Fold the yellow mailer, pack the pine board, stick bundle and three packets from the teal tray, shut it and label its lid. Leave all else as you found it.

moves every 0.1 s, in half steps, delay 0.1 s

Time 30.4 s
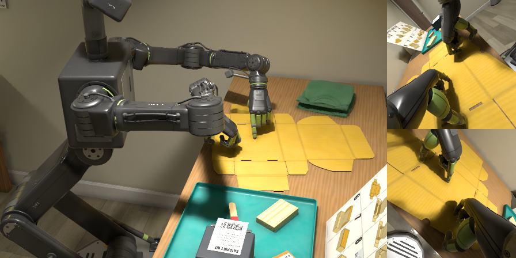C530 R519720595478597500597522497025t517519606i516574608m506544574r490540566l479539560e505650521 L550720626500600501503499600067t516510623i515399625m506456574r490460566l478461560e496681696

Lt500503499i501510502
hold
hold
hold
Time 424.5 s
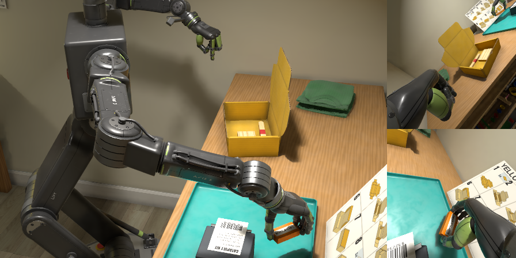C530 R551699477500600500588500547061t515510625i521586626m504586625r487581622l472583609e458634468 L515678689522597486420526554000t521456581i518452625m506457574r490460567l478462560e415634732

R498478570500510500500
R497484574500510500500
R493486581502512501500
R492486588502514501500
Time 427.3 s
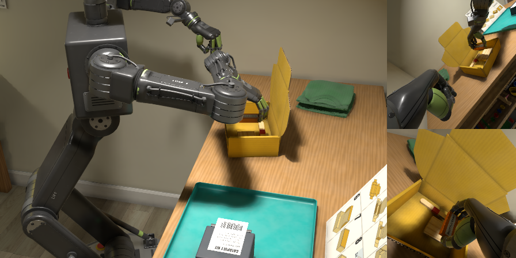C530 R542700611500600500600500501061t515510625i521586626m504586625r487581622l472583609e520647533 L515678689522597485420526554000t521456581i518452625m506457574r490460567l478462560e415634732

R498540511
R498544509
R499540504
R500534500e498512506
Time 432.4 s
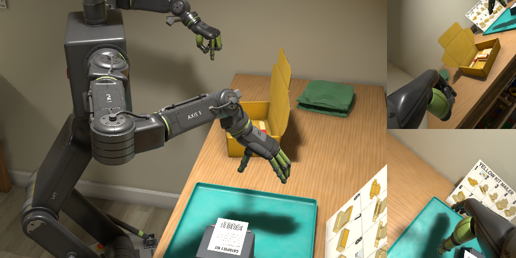C530 R542685506501600504597500476096t515491624i521602626m504603626r487604622l473601604e451632467 L515678689522597485420526554000t521456581i518452625m506457574r490460567l478462560e415634732

R488500397501508498500t500498500i500504499m500502500r500502500l499503498e446498496
R490498401501508498500e456494499
R492500408501508498500t500498500i500505498m500502500r500502499l500502499e466496500
R492502414500508500500
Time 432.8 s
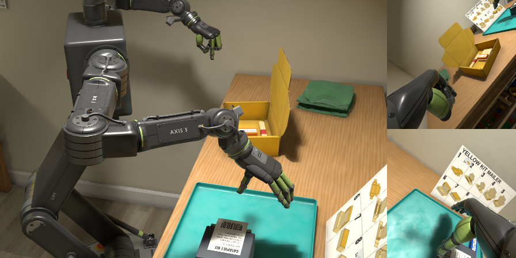C530 R539686481502600505595500470096t515489623i521603625m504605625r487606622l472601604e441631466 L515678689522597485420526554000t521456581i518452625m506457574r490460567l478462560e415634732

R490500420500508500500t500498499i500504498m500502499r501502499l500504498
R487502426501506498500
R489500430501506498500t500498499m500502499r500502500l500502499
R488500434500506500500
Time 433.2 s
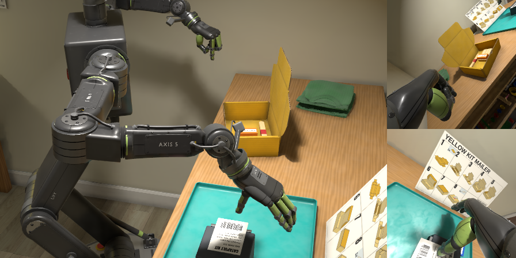C530 R537686466503600506594500465096t515487623i521603625m504607625r488608621l472604602e437631466 L515678689522597485420526554000t521456581i518452625m506457574r490460567l478462560e415634732

R488500437500506500500
R489502443
R488506447500504500500e496508499
R486512451
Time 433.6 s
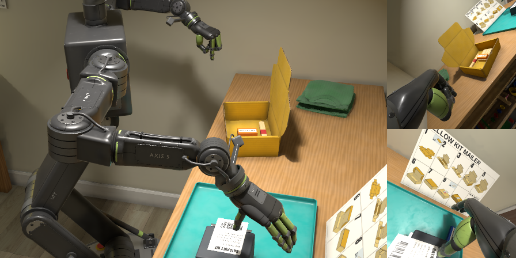C530 R535687452503600506593500462096t515486622i521603625m504608624r487609621l472606601e435631466 L515678689522597485420526554000t521456581i518452625m506457574r490460567l478462560e415633732

R488516455500502500500
R486518459500504500500
R486516461
R486516464498502499500
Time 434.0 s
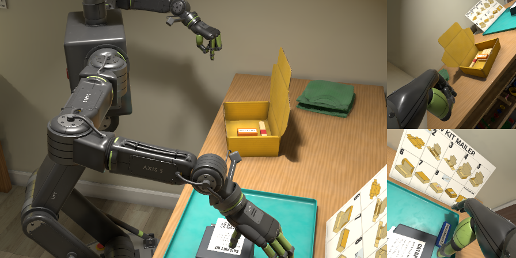C530 R532691442503600507592500460096t515486622i521603625m504608624r487609621l472606601e435631466 L515678689522597485420526554000t521456581i518452625m506457574r490460567l478462560e415633732

R488516468498502499500
R493510481
hold
hold
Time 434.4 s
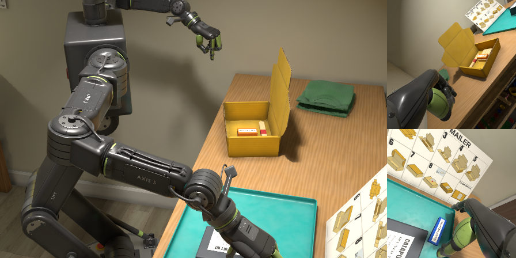C530 R530694436504600506591499459096t515486622i521603625m504608624r487609621l472606601e435632466 L515678689522597486420526554000t521456581i518452625m506457574r490460567l478462560e415633732

hold
hold
hold
R499498504
hold
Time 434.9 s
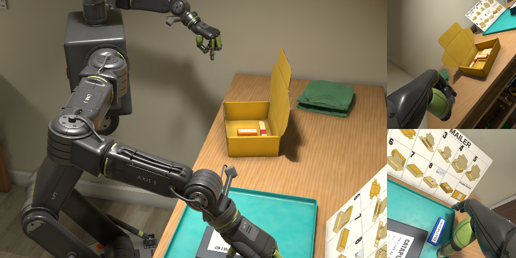C530 R530694437504600506591499459096t515486622i521603625m504608624r487609621l472606601e435632466 L515678689522597486420526554000t521456581i518452625m506457574r490460567l478462560e415633732

hold
R500496503
hold
hold
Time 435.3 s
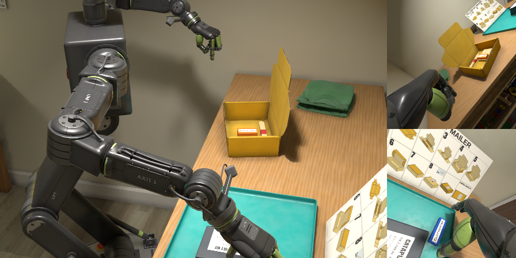C530 R530694437504600506591499459096t515486622i521604625m504608624r487609621l472606601e435632466 L515678689522597486420526554000t521456581i518452625m506457574r490460567l478462560e415633732

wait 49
R499500502
R502510501499500502500
R502522501
R503536503496500502500
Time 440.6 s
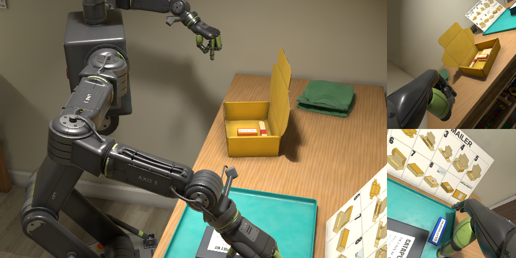C530 R530698437503600505591500459096t515486622i521604625m504608624r487609621l472606601e436632466 L515678689522597486420526554000t521456581i518452625m506457574r490460567l478462560e415633732

R503544505496500502500
R503550505496500502500
R502554501496500502500
R502552501497500500500
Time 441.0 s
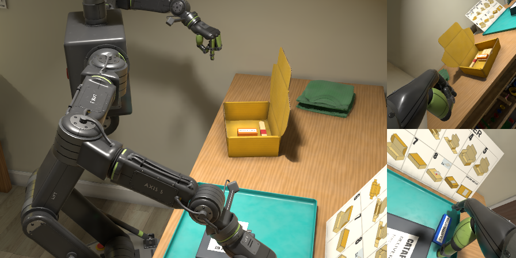C530 R531708437501600503591500459096t515486622i521604625m504608624r487609621l472606601e441632466 L515678689522597486420526554000t521456581i518452625m506457574r490460567l478462560e415633732

R499546502497500500500
R500536500
R500528500
R500514503
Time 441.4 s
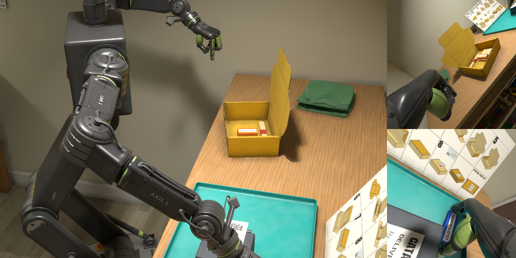C530 R531718437501600502591500459096t515486622i521604625m504608624r487609621l472606601e445632466 L515678689522597486420526554000t521456581i518452625m506457574r490460567l478462560e415633732

R499502502
hold
Rt500505502i500495501m500494501r500492500l500495503
Rt500511502i500488501m500488501r500486500l500490505
Rl500491505
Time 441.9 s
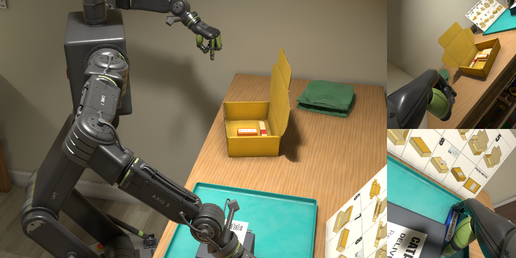C530 R531718437501600501591500459096t515488623i521600626m504605625r487604621l472603603e445632466 L515678689522597486420526554000t521456581i518452625m506457574r490460567l478462560e415633732

Rt500508501m500494500r500494500l500493503
Rt500501500i500507499m500495500r500496500l500499500
Rt500506501i500500501m500499500r500498501l500497501
Rt500512502i500496501m500498500
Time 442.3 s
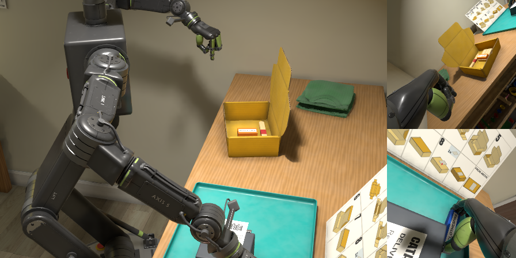C530 R531718437501600501591500459089t515493624i521599625m504597625r487595621l472595607e445632466 L515678689522597486420526554000t521456581i518452625m506457574r490460567l478462560e415633732

Rt500517502i500490501m500497500r500497500
Rm500495501r500499500
R500494500r500499500
R500480500m500494501r501498500
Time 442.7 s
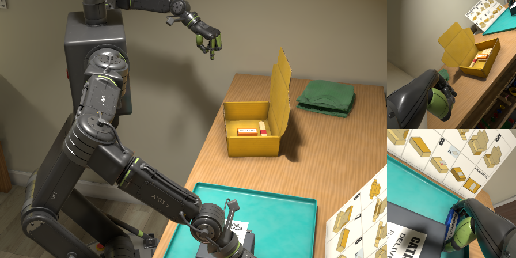C530 R531717437501600502591500459085t515497624i521597626m504597626r487593622l472593607e445632466 L515678689522597486420526554000t521456581i518452625m506457574r490460567l478462560e415633732

R498464499m500494500r501498500e480502499
R498456499
R499456502
R502452501
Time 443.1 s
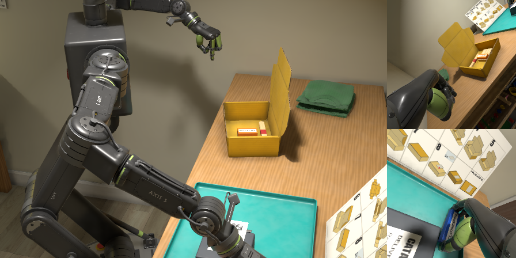C530 R531710437501600501591500459085t515497624i521596626m504597625r487592622l472593607e441632466 L515678689522597486420526554000t521456581i518452625m506457574r490460567l478462560e415634732

R504450501
R508446507
R509446511
R513452519500498500500
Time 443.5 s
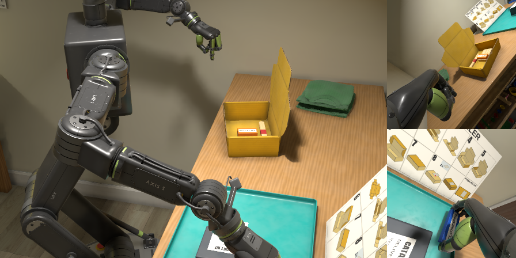C530 R532699437501600501591500459085t515497624i521596626m504597625r487592622l472593607e439631466 L515678689522597486420526554000t521456581i518452625m506457574r490460567l478462560e415634732

R515462529500496500500
R516470548500494500500
R518476568500494500500
R517482578500494500500e503504500
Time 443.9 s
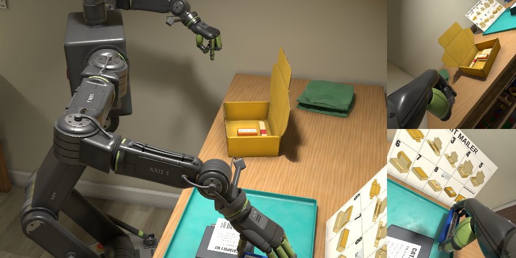C530 R536692446501600501592499462085t515497624i521596626m504597625r487592622l472593607e439631466 L515678689522597486420526554000t521456581i518452625m506457574r490460567l478462560e415634732

R515486584500492500500e506506500
R512492584500492500500e508504499
R512496584502492501500
R511500589502490501500
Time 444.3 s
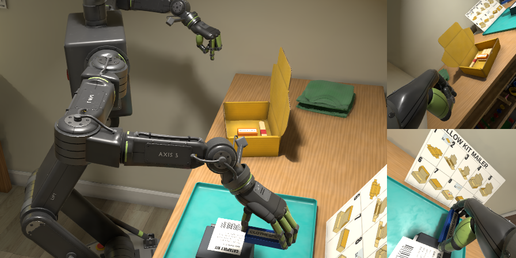C530 R539690466501600501595500468085t515497624i521596626m504597625r487592622l472593607e440632466 L515678689522597486420526554000t521456581i518452625m506457574r490460567l478462560e415634732

R510500593500490500500
R510498596500490500500
R509498600500490500500
R506500603502490501500
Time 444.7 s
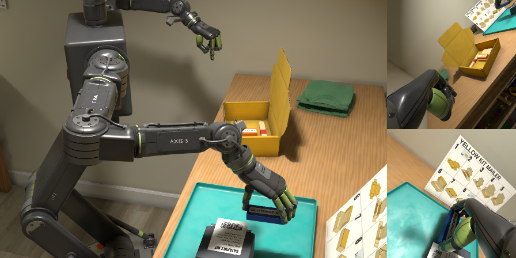C530 R541690484501600501597500474085t515497624i521596626m504597625r487592622l472593607e446632466 L515678689522597486420526554000t521456581i518452625m506457574r490460567l478462560e415634732

R505500605502490501500
R506500606501490498500
R505498607500488500500
R504496606500488500500
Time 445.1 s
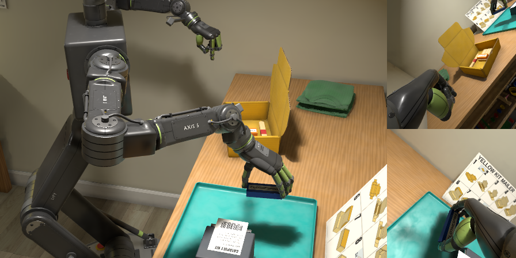C530 R543690511500600501599500483085t515497624i521596626m504597625r487592622l472593607e458634468 L515678689522597486420526554000t521456581i518452625m506457574r490460567l478462560e415634732

R504496606500490500500
R501498603500492500500e577506524
R500500601500492500500e579502528
R500502601500492500500i499492501e582506536
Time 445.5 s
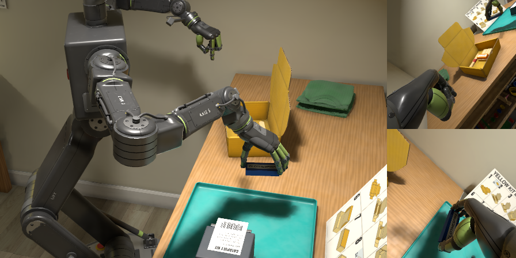C530 R544690534501600501599500490085t515497624i521596626m504597625r487592622l472593607e474635473 L515678689522597486420526554000t521456581i518452625m506457574r490460567l478462560e415633732

R500504601502492501500e583512545
R500504598500492500500e580510551
R498504594500492500500
R497504590501494498500
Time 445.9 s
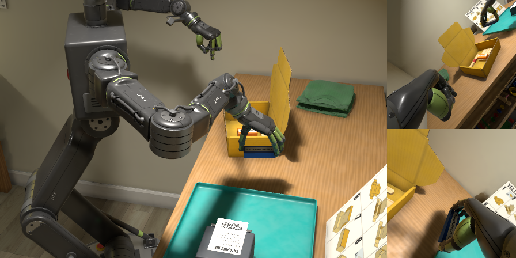C530 R544691553500600501600500495085t515497624i521596626m504597625r487592622l472593607e492638484 L515678689522597485420526554000t521456581i518452625m506457574r490460567l478462560e415633732

R498506585501494498500
R499502578500494500500
R498502575500494500500e553504564
R497504577e550502567
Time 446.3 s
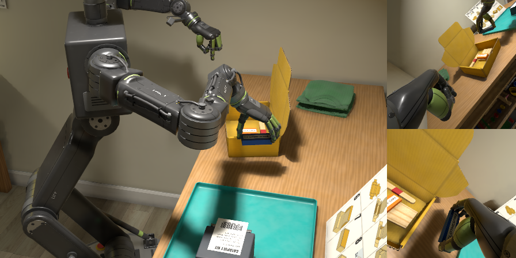C530 R544693575500600501600500500085t515497624i521596626m504597625r487592622l472593607e505640498 L515678689522597485420526554000t521456581i518452625m506457574r490460567l478462560e415634732

R496506575
R496506575
R495508570
R496506560
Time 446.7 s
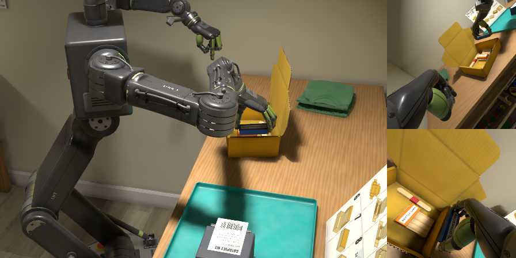C530 R544695591500600501600500500085t515497624i521596626m504597625r487592622l472593607e514643513 L515678689522597485420526554000t521456581i518452625m506457574r490460567l478462560e415634732

R498506548
R497508534t499513502r501498500e513502537
R498512524
R500520518
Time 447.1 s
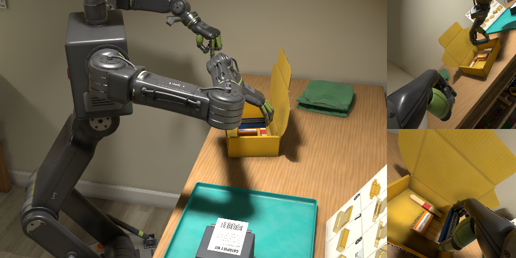C530 R544697601500600501600500501085t515496625i521596626m504597625r487592622l472593607e518644522 L515678689522597485420526554000t521456581i518452625m506457574r490460567l478462560e415633732

R500532513
R498540509
R499544504
R499542502
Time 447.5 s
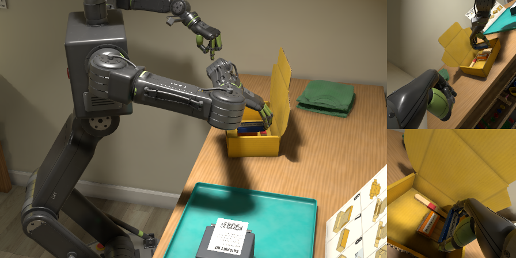C530 R544704603500600501600500501085t514496625i521596626m504597625r487592622l472593607e517649525 L515678689522597485420526554000t521456581i518452625m506457574r490460567l478462560e415633732

R497538497
R498536496e497514503
R500534497t500510501i499494501m500496500
R498520499t500503500i500498500m500499500r500499500
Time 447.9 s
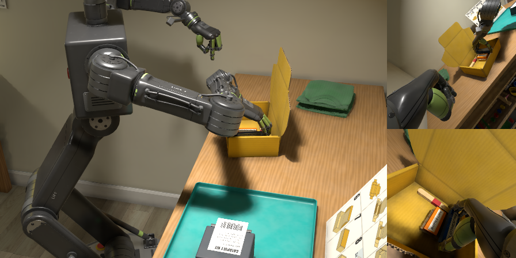C530 R544714603500600501600500501085t514496625i521596626m504597625r487591622l472593607e517653526 L515678689522597485420526554000t521456581i518452625m506457574r490460567l478462560e415634732

Rt500499500i500501500m500501500r500501500l500501500
Rt500497500i500504500m500503500r500504500
Rt500497500i500501501m500504500r500505500l500503499
Ri500503500l500503499
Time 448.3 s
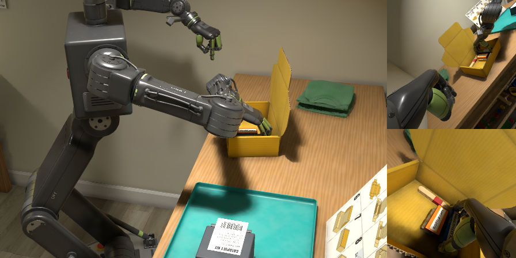C530 R544715603501600501600499501091t514493624i521599626m504599625r487593622l472594607e517654526 L515678689522597485420526554000t521456581i518452625m506457574r490460567l478462560e415634732

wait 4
R500498497
hold
R500498494
hold
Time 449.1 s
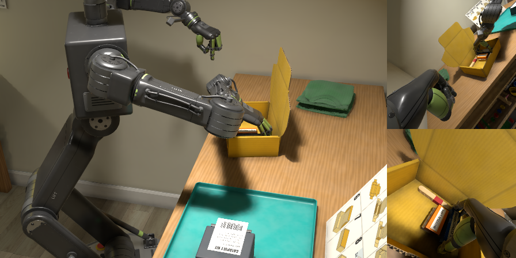C530 R544715603500600501600500501094t514492624i521601626m504601625r487596622l472596606e517654526 L515678689522597485420526554000t521456581i518452625m506457574r490460567l478462560e415634732

R498498496
hold
hold
R500480497
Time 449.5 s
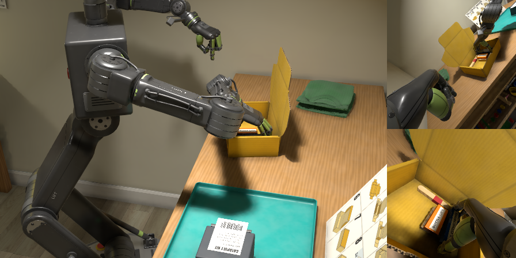C530 R544715603500600501600500501094t514492624i521601626m504601625r487596622l472596606e516654525 L515678689522597485420526554000t521456581i518452625m506457574r490460567l478462560e415634732

R500460497
R498452499m500501500r500503500l500503499
R498452499t501500500i500501500r500507500l500508496
R498452496t501499500m500501500l500506497e505472497
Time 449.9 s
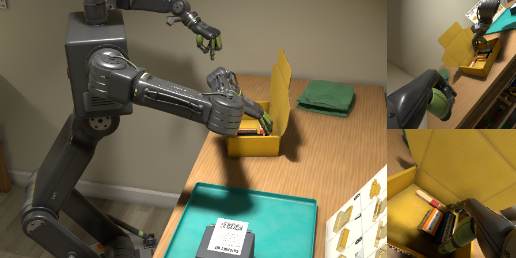C530 R544706603501600502600499501095t514492624i521602625m504602625r487599622l472599605e517650524 L515678689522597485420526554000t521456581i518452625m506457574r490460567l478462560e415634732

R499452492e504470493
R499454480e499474483
R498454469t500502500r501499500l500498501e495474472
R497464458t500506501i500499500m500499500
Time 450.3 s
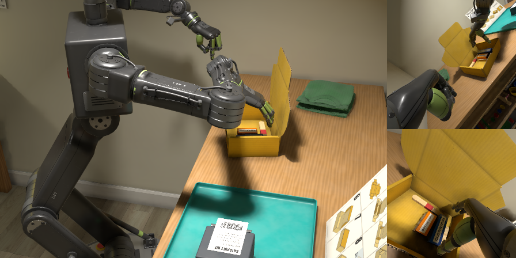C530 R544695598501600502600499501095t515492624i521602625m504602625r487602622l472602604e517643520 L515678689522597485420526554000t521456581i518452625m506457574r490460567l478462560e415633732

R493476449499502502500t500503500i500498500m500497500r500497500l500497501
R491484440t500504501i500499500m500498500
R488490429500504500500t500508501i500497501m500497500r500496500l500498501
R485490419498504499500t500501500i500499500m500499500
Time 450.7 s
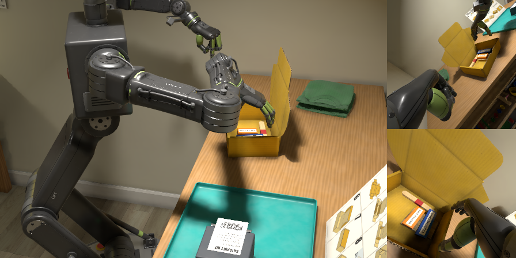C530 R542692584501600501600499498085t515499625i521600626m504599625r487599622l472599605e512641508 L515678689522597485420526554000t521456581i518452625m506457574r490460567l478462560e415634732

R484490415497504500500t500503500i500497500m500499500r500497500l500498502e458484429
R485488413t500498499i500498499m500497500l500504498
R486488412499502502500i500501500m500499500r500497500l500497501
R487488407500504500500t500505500i500499500m500497500r500498500
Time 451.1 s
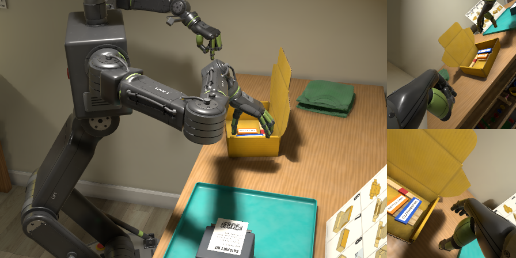C530 R539690565500600500600500496084t515499625i521599626m504598625r487596622l473596606e500638492 L515678689522597485420526554000t521456581i518452625m506457574r490460567l478462560e415633732

R486488403500504500500t500501500m500499500r500497500l500497502
R484488402500504500500t500505501i500495500m500498500
R483490401t500500499m500495500r500498500l499500500
R481494396500504500500i500497500
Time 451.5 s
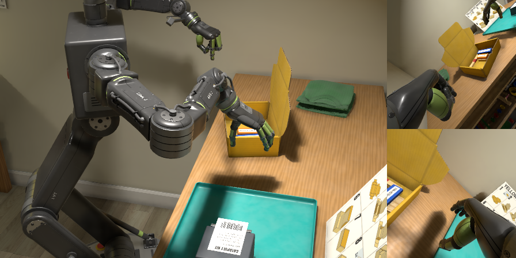C530 R536688542501600500600499493076t515503625i521594626m504594625r488593622l472594607e480636476 L515678689522597485420526554000t521456581i518452625m506457574r490460567l478462560e415633732

R481494394t500501500i499500500m500499500r500497500l500498501
R479494392500504500500t500508500i500496500m500498500r500498500
R479496392500504500500t500502500i500497500m500497500r500497500l500498501
R478498394500504500500e394490482
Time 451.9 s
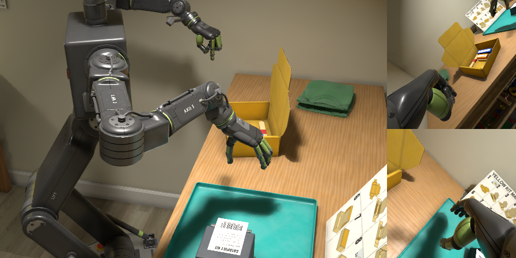C530 R532687522501600500600499491069t516507624i521591626m504591625r488591622l473592608e455633467 L515678689522597485420526554000t521456581i518452625m506457574r490460567l478462560e415634732

R474498396499504502500t500501500m500499500e399494492
R471498399500504500500t500499500i500498500m500499500e405494500
R470500400500504500500e410492504
R467500403500504500500
